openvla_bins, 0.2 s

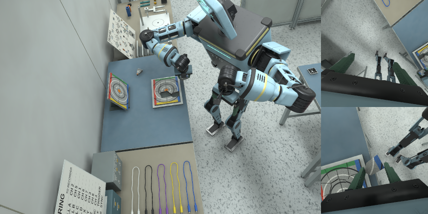R 159 -206 1657, 14 26 95, 99 -9 -12, 54. L 305 -5 1172, 15 57 81, -64 -56 52, 110. Base. Camera 2158, -15 -57 -80

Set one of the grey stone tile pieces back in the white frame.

127 124 121 128 128 128 103 128 128 128 128 128 128 255 128 128 128
